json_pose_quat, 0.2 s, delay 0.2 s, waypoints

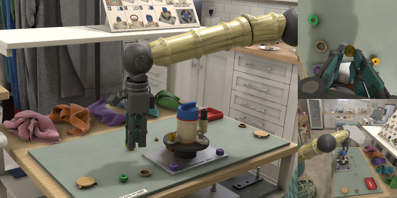R 686 -90 87, 0 0 -100, 84 -55 0, 22. Camera -42 660 533, 64 -71 -30, -73 -68 3
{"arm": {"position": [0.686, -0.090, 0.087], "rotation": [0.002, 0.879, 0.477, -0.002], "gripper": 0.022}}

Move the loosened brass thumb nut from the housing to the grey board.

{"arm": {"position": [0.686, -0.091, 0.052], "rotation": [0.000, 0.871, 0.491, 0.000], "gripper": 0.016}}
